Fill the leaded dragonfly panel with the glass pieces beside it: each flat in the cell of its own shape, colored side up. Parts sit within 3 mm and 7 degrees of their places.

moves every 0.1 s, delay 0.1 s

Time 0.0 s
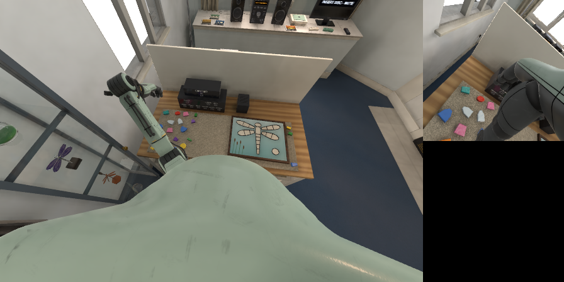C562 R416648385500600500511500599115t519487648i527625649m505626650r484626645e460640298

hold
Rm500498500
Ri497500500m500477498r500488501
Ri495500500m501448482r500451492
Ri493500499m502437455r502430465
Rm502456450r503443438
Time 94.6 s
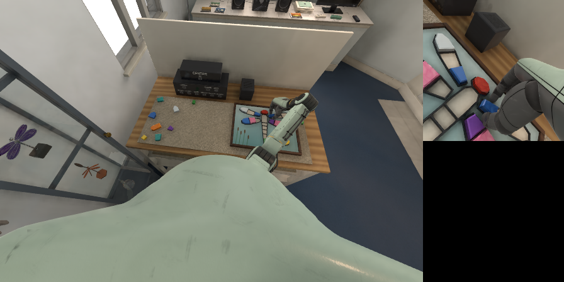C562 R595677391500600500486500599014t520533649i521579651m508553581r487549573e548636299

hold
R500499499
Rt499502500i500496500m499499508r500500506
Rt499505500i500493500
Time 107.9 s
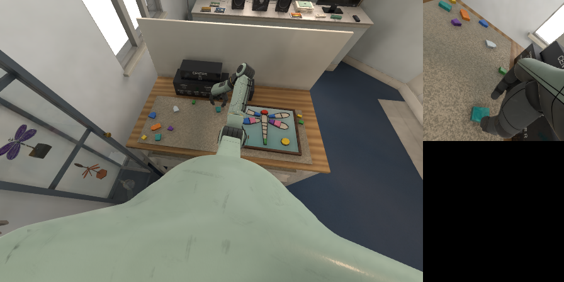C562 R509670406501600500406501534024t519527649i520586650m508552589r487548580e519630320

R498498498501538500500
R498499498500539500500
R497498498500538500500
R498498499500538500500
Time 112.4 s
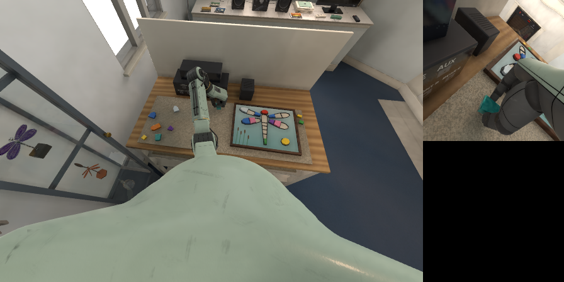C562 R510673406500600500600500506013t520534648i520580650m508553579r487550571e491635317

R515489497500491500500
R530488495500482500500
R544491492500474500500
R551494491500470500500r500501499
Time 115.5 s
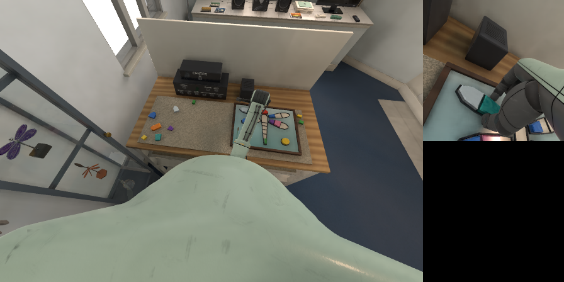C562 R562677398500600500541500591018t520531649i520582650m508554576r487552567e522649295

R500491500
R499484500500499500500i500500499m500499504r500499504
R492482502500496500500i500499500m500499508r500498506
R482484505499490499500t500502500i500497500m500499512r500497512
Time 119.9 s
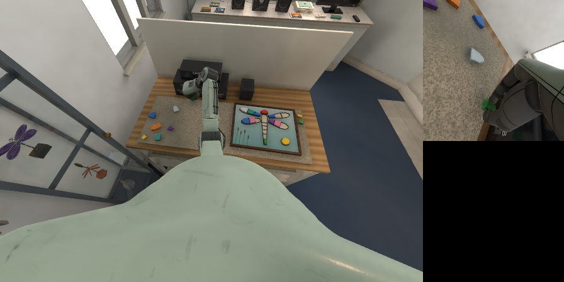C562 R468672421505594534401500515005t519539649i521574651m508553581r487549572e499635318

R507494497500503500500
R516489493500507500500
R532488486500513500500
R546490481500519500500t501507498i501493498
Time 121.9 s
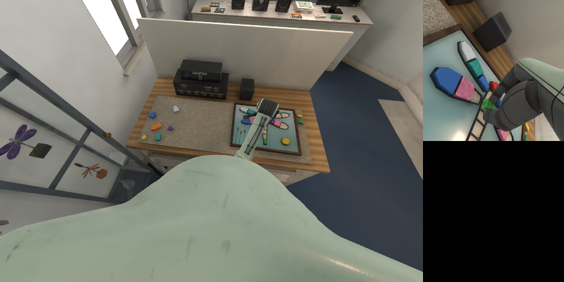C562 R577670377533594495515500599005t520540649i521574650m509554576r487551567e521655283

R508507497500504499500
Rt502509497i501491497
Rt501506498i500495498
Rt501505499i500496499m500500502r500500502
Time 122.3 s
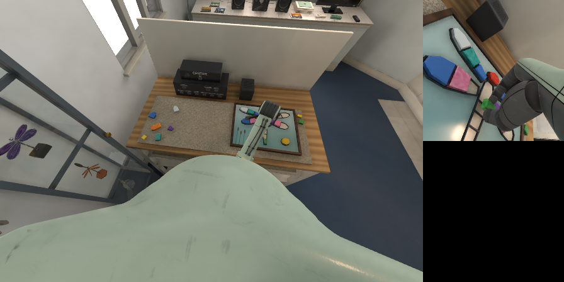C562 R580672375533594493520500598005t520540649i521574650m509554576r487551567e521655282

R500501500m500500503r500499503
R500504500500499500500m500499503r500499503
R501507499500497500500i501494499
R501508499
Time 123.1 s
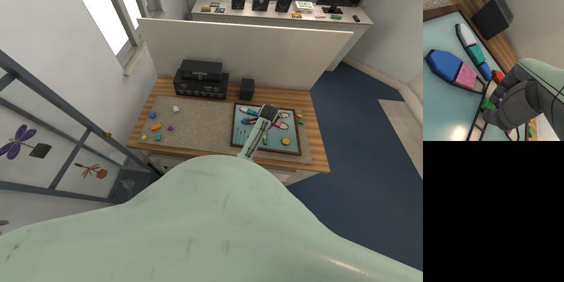C562 R580677375534594494517500599005t520540649i521574651m509553579r487550571e521656280

R500502500t500504499i500496499
Rt500502500i500498500
R500501500t500499500i500501500m500500499r500500499
hold
Rt500499500i500501500
Rt501499500i500502500
Rt501497500i500504500
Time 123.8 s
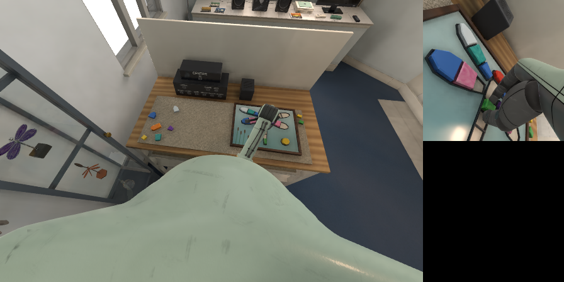C562 R580677375534594494517500599007t520538649i521575651m509553579r487550571e521656280

Rt500495500i499506500m500500503r500499502
Ri499505500m500500506r500499505
R500500500t499497500i499504500r500499506
R500493500m499500506r500499506
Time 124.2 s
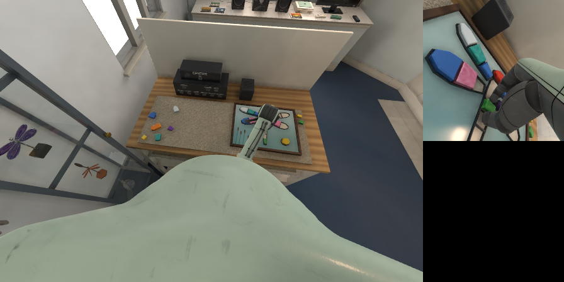C562 R580677375534594494517500599012t520534649i520579650m509552582r487549573e521656280

R500485500t500499499m499499504
R494482500500499500500t500501500i500498500m499500503r500500502
R484484499500498501500t500499500i500499500m500501502r500500501
R466487498500496502500t500495500i500503499r500500501
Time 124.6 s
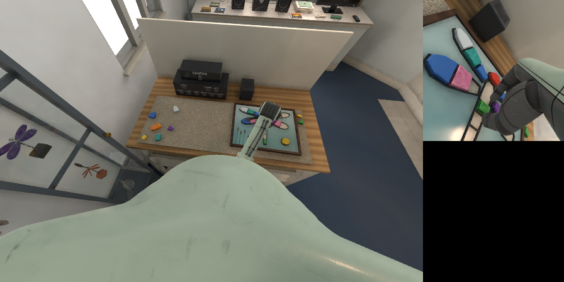C562 R579672375534594495516500599014t520533649i520581650m508552588r487549579e521656281

R449490497500494503500t500492500i499507500
R439493497500493504500i499506500
R435496497500492505500
R435499497500492505500
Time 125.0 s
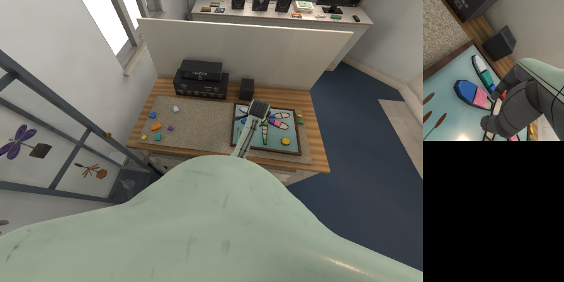C562 R559667374530595498508500600024t519527649i520586650m508553589r487549580e515658279

R435500497499492505500
R435500497499491505500
R435499498500491505500
R434499497500492505500
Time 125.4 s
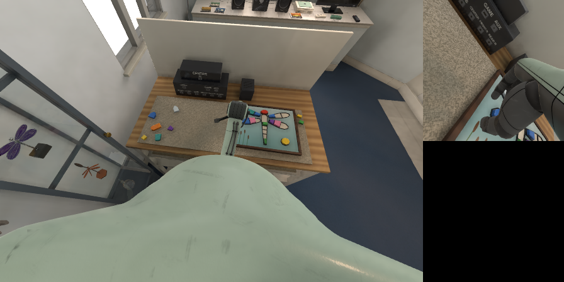C562 R534667373525597501497500600025t519526649i520587650m508553589r487549580e507660274

R434500497499492505500
R435500498499492505500
R435500498499492505500
R435499497499491505500
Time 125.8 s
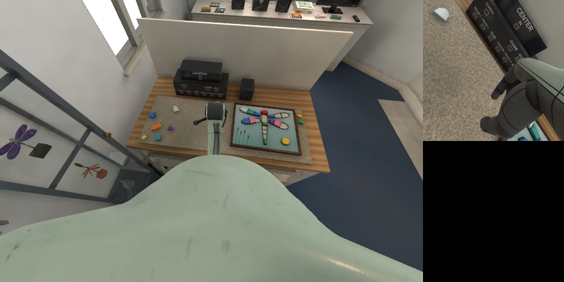C562 R501666371519598503484500599025t519526649i520587650m508553589r487549580e501661272

R435499497499491505500
R434500498499492505500
R434500498499492505500
R434499498498492505500
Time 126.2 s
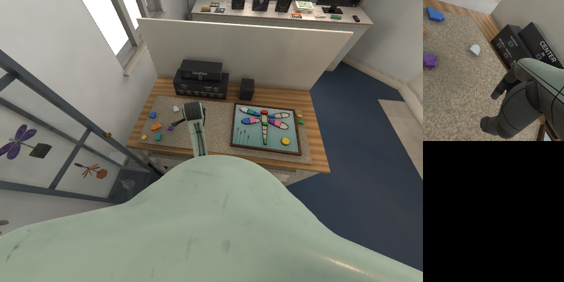C562 R472666370512599504471500596025t519526649i519587650m508553589r487549580e494660273

R434499498498492505500
R435500498499491505500
R435501498499491505500
R438505498498492505500
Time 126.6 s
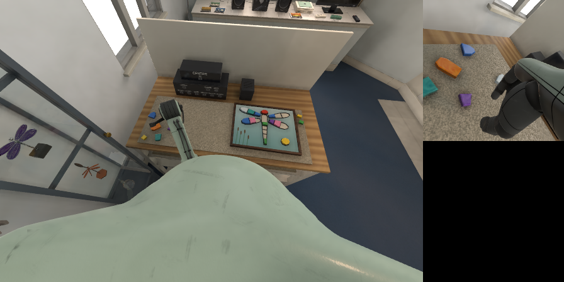C562 R443666369506600502460500591025t519526649i519587650m508553589r487549580e486658278

R445509499498493505500
R462511499
R479510500500498502500
R491506500
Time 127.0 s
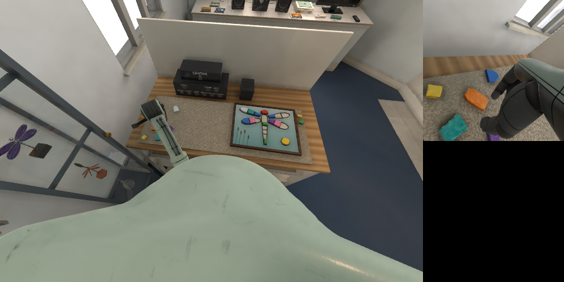C562 R420670367502600500451501587025t519526649i519587650m508553589r487549580e478655281

hold
hold
hold
R494503504
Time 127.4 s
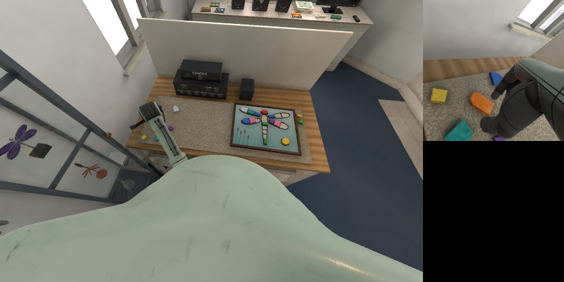C562 R417671368501600500450500587025t519526649i519587650m508553589r487549580e478655281

R489506507
R488510507
R491513505
R495514503
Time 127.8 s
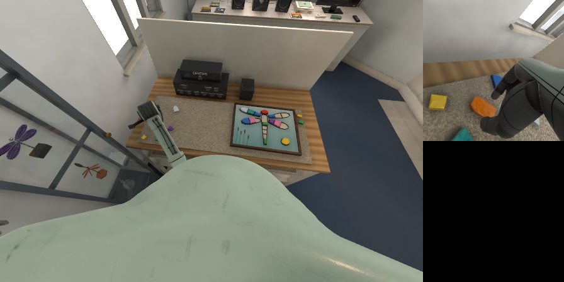C562 R414673370500600500450500587025t519526649i519587650m508553589r487549580e476654282

R498513501t500503500i500497500
R500510499t500506500i501494500
R500506499t500506500
R500502500t500505500i501494500
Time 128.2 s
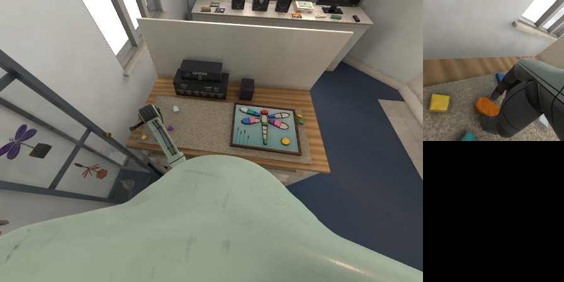C562 R412679371500600500450500587021t520528649i520584650m508553589r487549580e476655281

Rt500499500i500494500
Rt500502499i500497499
Rt500507498i500494498m500500498r500500498
R500496500t501512497i501492497m500500496r500500496
R500490500t501511498i501491498
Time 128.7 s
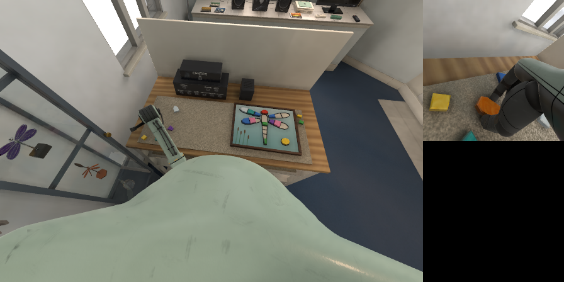C562 R412680371500600500450500587017t519530649i520580650m508553589r487549579e477655281

R500482500m500500496r500500496
R500479500m500500496r500500497
R500485500m500500496r500500497
Rm500500496r500501497
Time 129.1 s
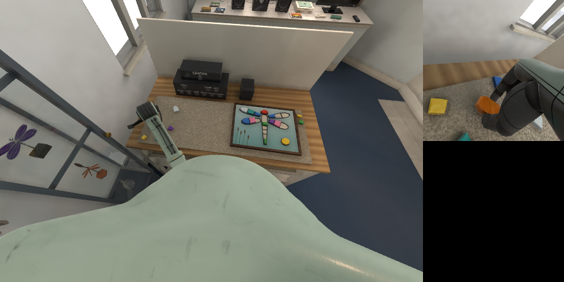C562 R412673371500600500450500587015t519532648i520580650m508553584r487549574e475654283

hold
Rm500500497r500501497
R502499500500501500500m500500497r500501497
R508493500500503500500
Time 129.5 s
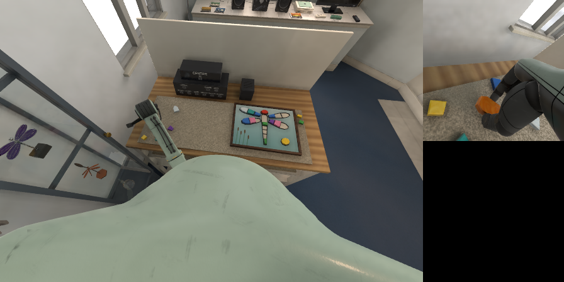C562 R412672371500600500450500587015t519532648i520580650m508553579r487550571e475653284

R518488501500507500500m500501498r500501498
R538488504500514500500
R556490506500521500500
R565494506500524500500
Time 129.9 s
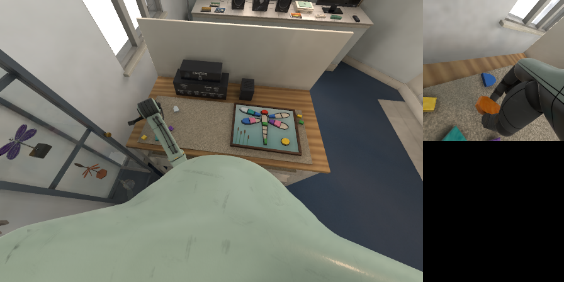C562 R422668372500600500461500592016t519532648i520580650m508554576r487551568e478654283

R568498506500525500500
R568500506499526499500
R568500506499526499500
R569500506500526499500
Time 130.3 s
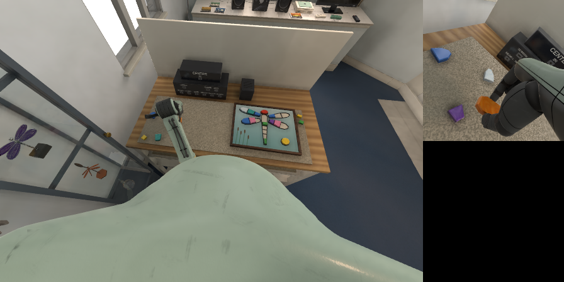C562 R451667374499600500498500600016t519532648i520580650m508554576r487551567e486657279

R569500506500526499500
R569501507500526499500
R569501507499527499500
R569500507499527498500
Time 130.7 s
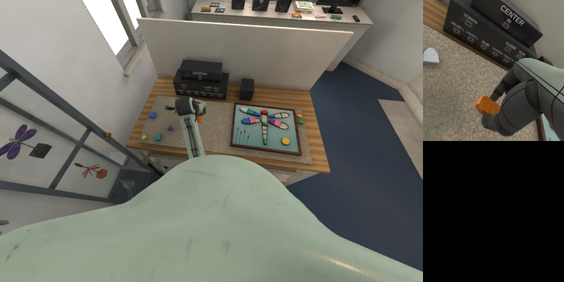C562 R481667377498600500537500593016t519532648i520580650m508554576r487551567e492658279

R569500506500526498500
R568500506500526499500
R568500507500526499500
R569500507500526498500
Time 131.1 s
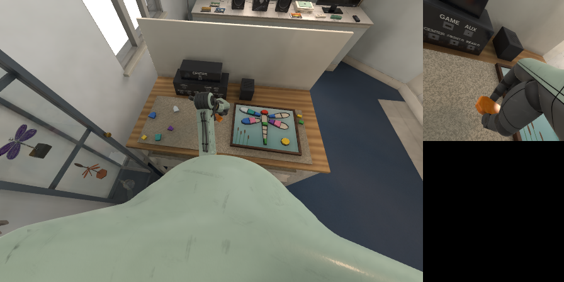C562 R511667380499600500570501571016t519532648i520580650m508554576r487551567e498657284

R569500507500526498500
R569500506500526499500
R569500506500526499500
R570500507500526499500
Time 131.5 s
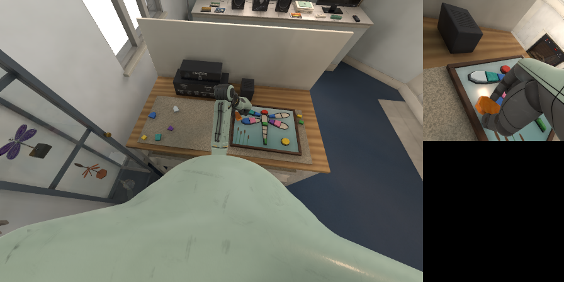C562 R541667383499600500592501538016t519532648i520580650m508554576r487551567e507652293

R569501507500526499500
R564505506500524499500
R556509505500521499500
R538511503500515498500
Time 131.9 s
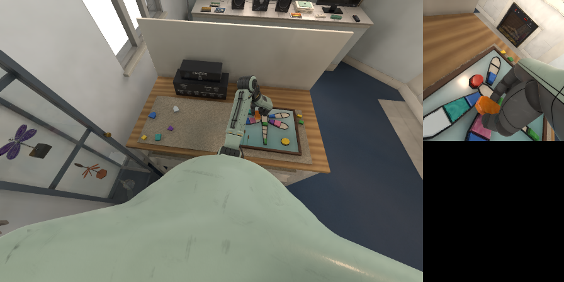C562 R571668386499600500600501501016t519532648i520580650m508554576r487551567e518643305

R520510502500508498500
R507506502
R502502501
hold
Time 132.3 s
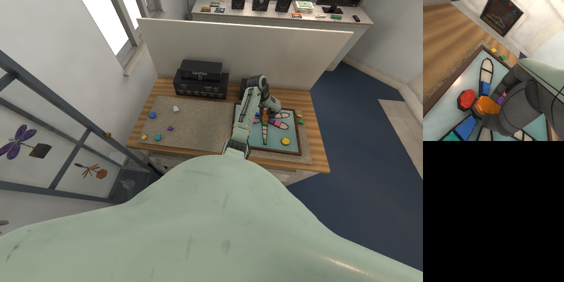C562 R582672387500600500599500486016t519532648i520580650m508554576r487551567e523639309

hold
R500502499500499500500
R499504498
R499505498500499500500
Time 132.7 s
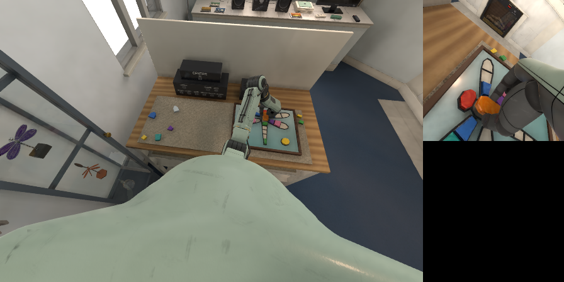C562 R582673387500600500599500487016t519532648i520580650m508554576r487551567e523639309

R500506499
R500506500
R500505500
hold
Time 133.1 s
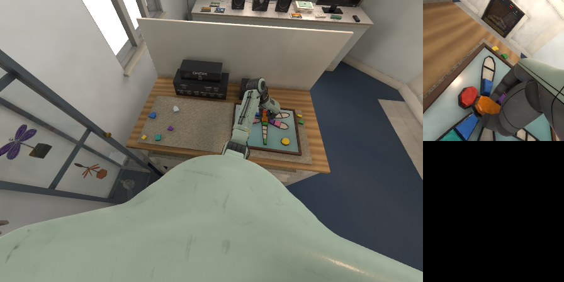C562 R582676386500600500599500487016t519532648i520580650m508554576r487551567e523640308

R500501500t500507498i501493498
Rt500502500i500497500
R500499500t500499500i500501500
hold
